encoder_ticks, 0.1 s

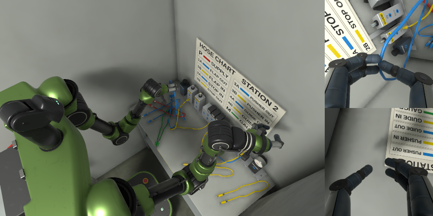R joints 1 42 130 -38 -101 -118, 645 -296 567, 82 0 -57, -15 97 -21, 24, tips 0 -21 145, 12 20 147, -12 20 147. L joints 0 9 127 -22 -113 -35, 597 258 282, 83 0 -56, -47 55 -70, 0, tips 0 9 129, 12 -6 131, -12 -6 131. Torso joints 681. Base. Camera 212 -380 1277, 22 48 -85, 83 -54 -10
2060,2523,3522,1615,902,704,24,0,-21,145,12,20,147,-12,20,147,2046,2149,3490,1793,764,1644,0,0,9,129,12,-6,131,-12,-6,131,681,0,0,2048

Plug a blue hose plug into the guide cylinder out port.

2060,2523,3522,1615,902,704,24,0,-21,145,12,19,147,-12,20,147,2053,2147,3547,1796,770,1640,0,0,3,126,12,-1,128,-12,0,128,681,0,0,2048
